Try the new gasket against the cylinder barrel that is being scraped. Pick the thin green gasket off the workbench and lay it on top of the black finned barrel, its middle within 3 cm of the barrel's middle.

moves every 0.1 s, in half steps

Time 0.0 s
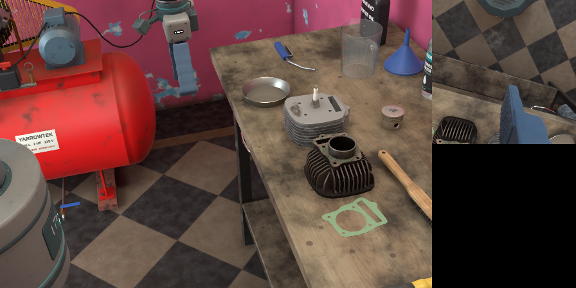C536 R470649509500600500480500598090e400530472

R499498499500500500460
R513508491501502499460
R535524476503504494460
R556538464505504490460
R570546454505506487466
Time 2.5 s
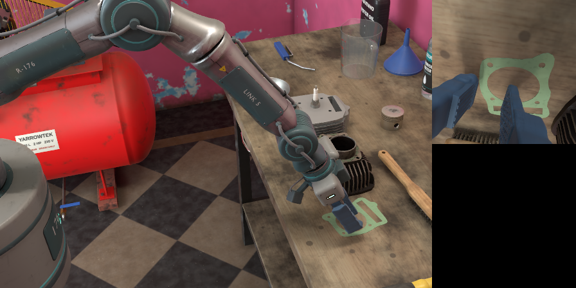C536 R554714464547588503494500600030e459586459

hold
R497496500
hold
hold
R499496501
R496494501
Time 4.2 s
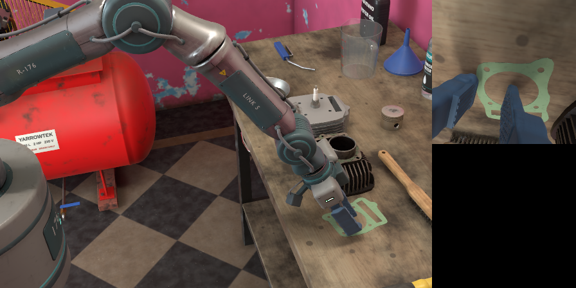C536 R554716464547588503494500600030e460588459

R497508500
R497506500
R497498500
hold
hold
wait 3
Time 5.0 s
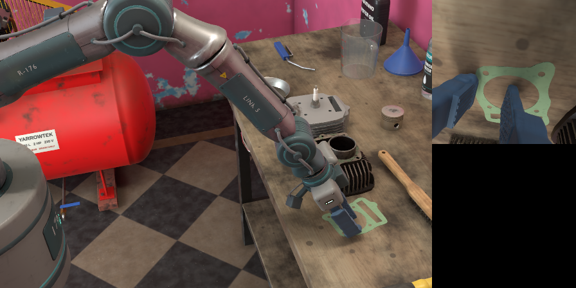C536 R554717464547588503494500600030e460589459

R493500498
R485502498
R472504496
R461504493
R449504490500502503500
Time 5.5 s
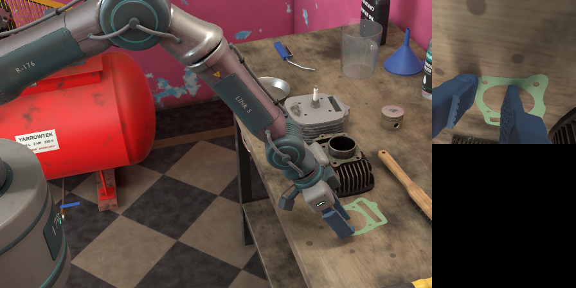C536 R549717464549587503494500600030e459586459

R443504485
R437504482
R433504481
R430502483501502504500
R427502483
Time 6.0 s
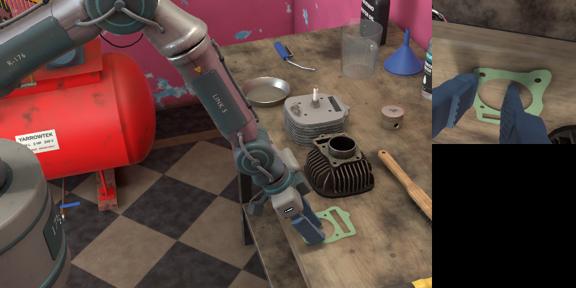C536 R533717460548587502496499600030e456578457

R434500488
R442500491
R454500491499502501500
R462502492
R476500495
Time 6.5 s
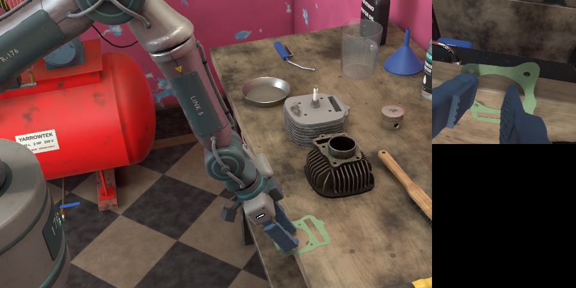C536 R521718458548588502497500600030e453573456

R483498497
hold
R496496498
hold
hold
R499482501493490493500
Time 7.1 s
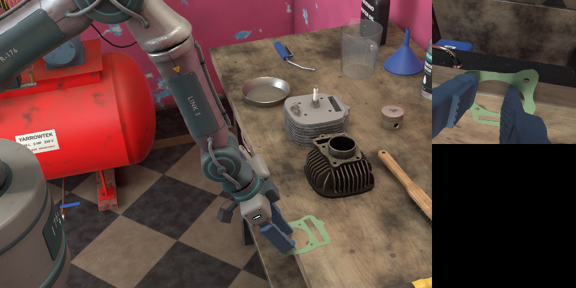C536 R519718457548588502497500600030e453573455

R497470500486478483500
R490472501480466472500
R480484499471460466500
R477492499467460462500
R476494501465462462500
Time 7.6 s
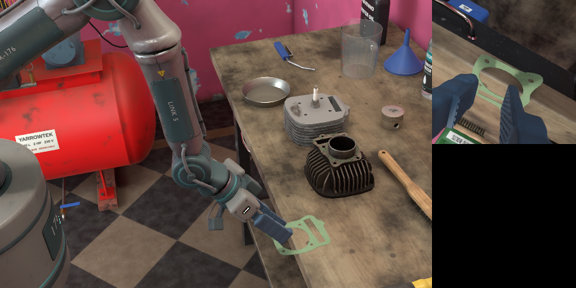C536 R516713457568574502470525592030e453572455

R475494499463464463500
R476494498462466462500
R477494499462466462500
R479496501459468462500
R479498501458470460500
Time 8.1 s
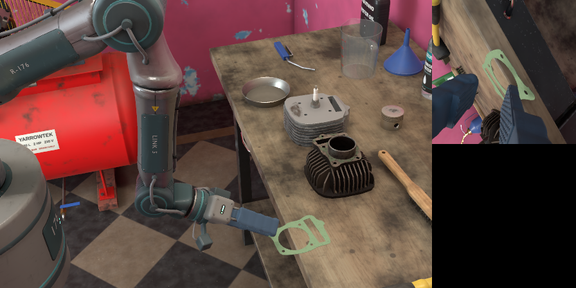C536 R511712456588548505460567562030e459586453

R480504502458472460500
R484512504456476462500
R490520504456478459500
R496530504455480457500
R500536503456484459500
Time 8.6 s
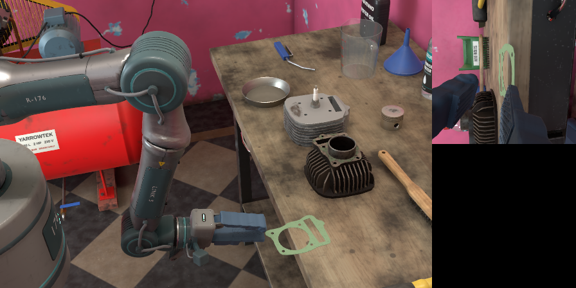C536 R508716457598517512481596520030e466613448

R500530503466490466500
R499520501477494475500
R497510500488498487500
hold
R499498501
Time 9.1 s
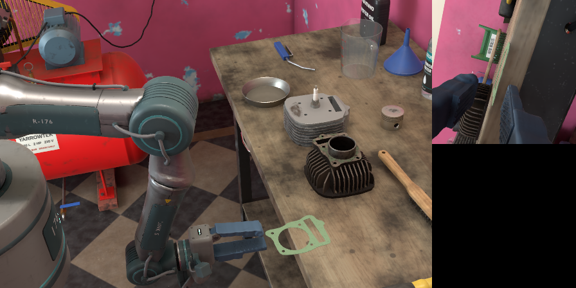C536 R508721457599501515499600500030e466629445

hold
R501498501
R514498503
R527498505
R535498508
R537496507500500500488
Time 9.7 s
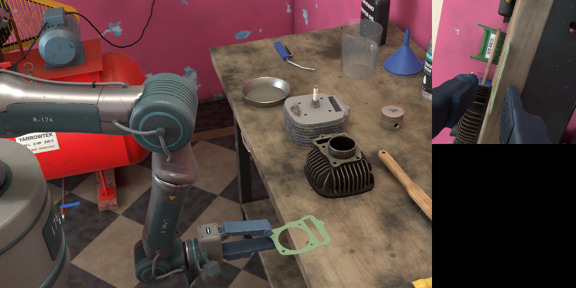C536 R514722458599501515499600500030e466628447

R531492507
R521490505499500501480
R510488502
R501488501500500500489
hold
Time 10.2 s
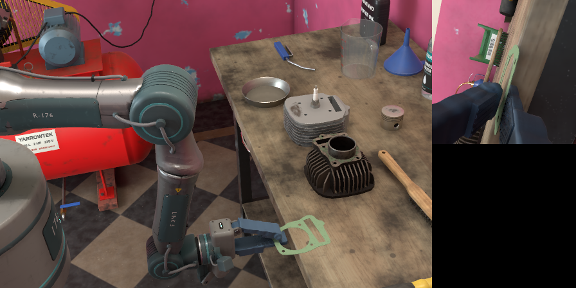C536 R519719459599501515499600500001e467625448

R496496501
hold
hold
hold
R501476510
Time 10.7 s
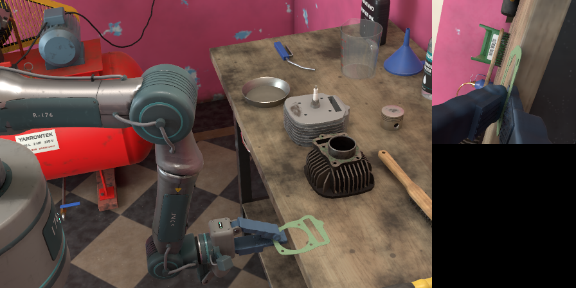C536 R519719459599501515499600500000e467625448

R508450520501498501500
R516424529
R523412536500498500500
R528408545499496499500
R532412552499496499500
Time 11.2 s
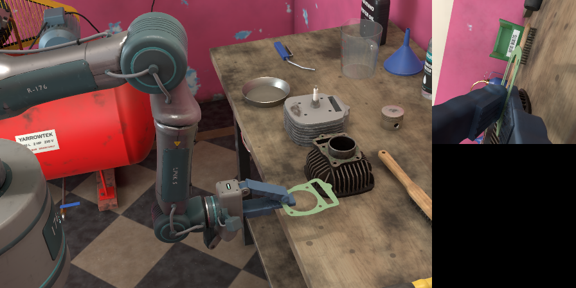C536 R525698469598502518498600500000e465605456

R539428565500496500500
R547446579501494499500
R552470585501494499500
R555488585500494500500
R552500585499494501500
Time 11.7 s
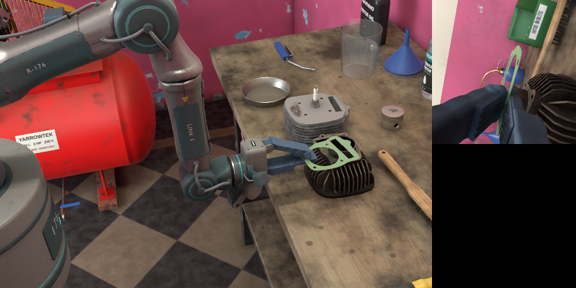C536 R540689490597501523499600500000e461594471

R548506584499494501500
R537506566500496500500
R524504546
R509502522500498500500
R501498504
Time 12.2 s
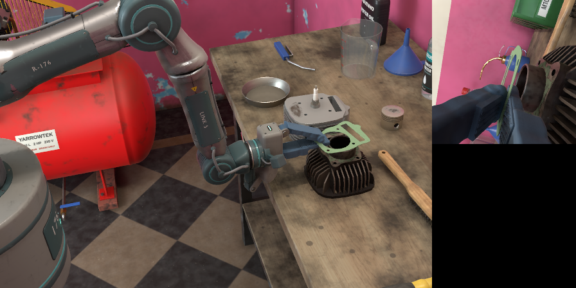C536 R547690504597501525499600500000e460598480

hold
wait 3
R497498497
hold
R497498497
hold
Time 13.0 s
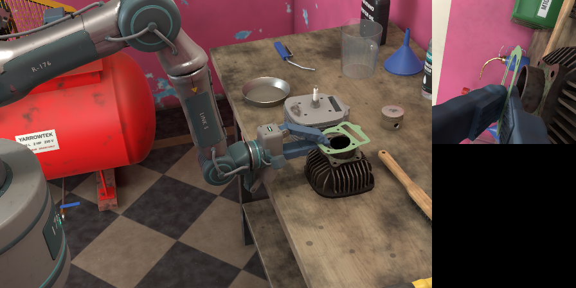C536 R547691503597501526499600500000e460598480

hold
R499504499
R500512500
R500516500
R497514500
R497512500
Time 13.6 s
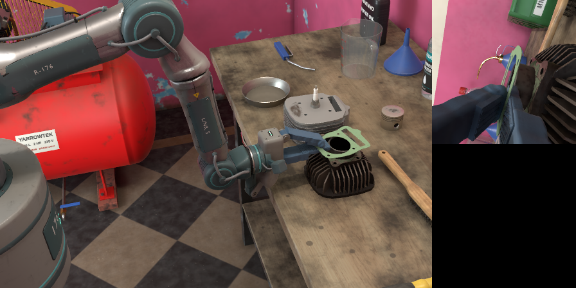C536 R547694503597501526499600500000e461602480

R499508499
hold
hold
hold
R499498499499500501514
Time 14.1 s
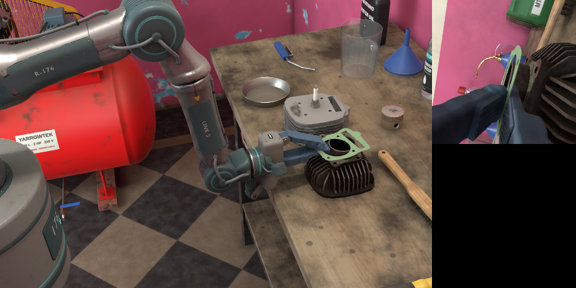C536 R548695503597501526499600500000e461603480

R499498499499500501508
hold
hold
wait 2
R497498500500500500516
R497502500
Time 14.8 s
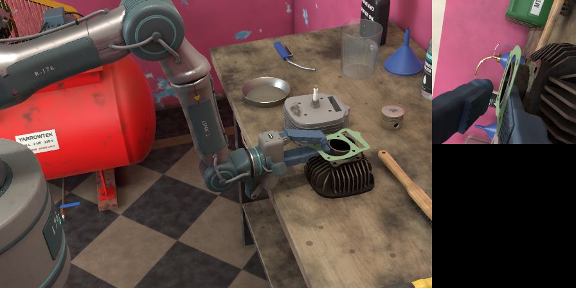C536 R548696503597502526498600499014e461603480

R489504497501500499540
R478500494501500499540
R462498489500500500532
R447496484
R436498481
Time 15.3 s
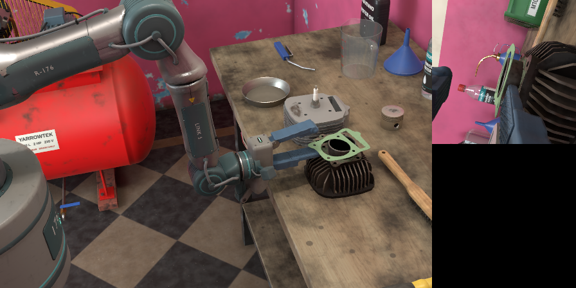C536 R540696501597502526499600499060e461602480

R427498478
R430496481
R444492484
R464492490
hold
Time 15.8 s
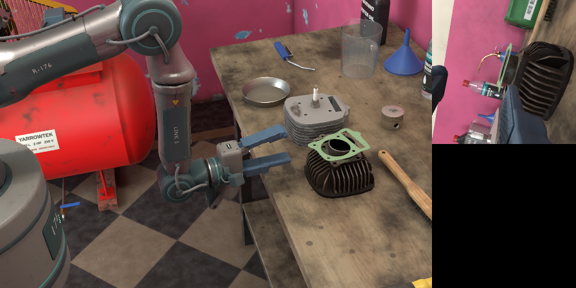C536 R524696497597502526498600499060e460600480

R496496498
hold
hold
hold
hold
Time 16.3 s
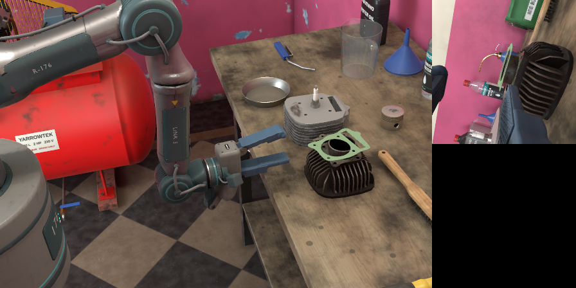C536 R524695497597501526499600500060e460600480

hold
hold
hold
hold
hold
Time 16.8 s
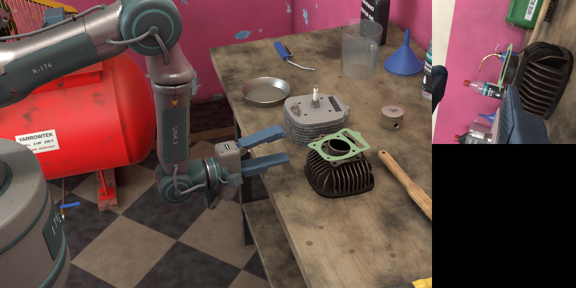C536 R524695497597501526499600500060e460600480

done
